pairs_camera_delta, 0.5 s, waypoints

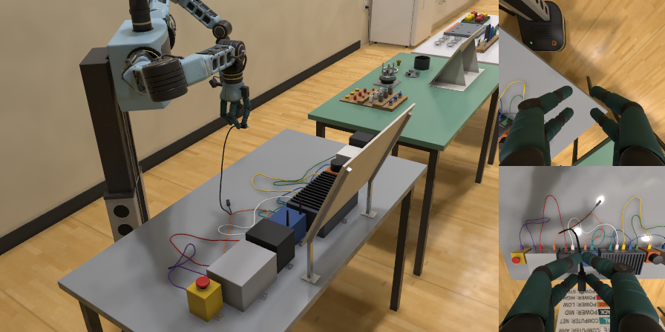R -40 -136 1540, 6 87 50, 60 -43 67, 0, tips 18 -6 130, 19 7 130, -19 13 131, -19 -13 131. L -97 -364 2146, 6 87 49, -5 -49 87, 25, tips 18 20 131, 19 -21 131, -19 -20 131, -19 21 131. Base. Camera 1051, -6 -87 -49

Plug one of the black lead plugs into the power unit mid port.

R: position x=-39 y=+213 z=+0 rotation rx=-0.4 ry=-0.1 rz=+0.4 thumb thumb_x=+0 thumb_y=+2 thumb_z=-1 index index_x=+0 index_y=-3 index_z=-2 middle middle_x=+0 middle_y=-6 middle_z=-2 ring ring_x=+0 ring_y=+6 ring_z=-2 | L: position x=+0 y=+0 z=+0 grip=-1 thumb thumb_x=+0 thumb_y=+0 thumb_z=+0 index index_x=+0 index_y=+1 index_z=+0 | base forward=+0 left=+0 turn_left=+0.0
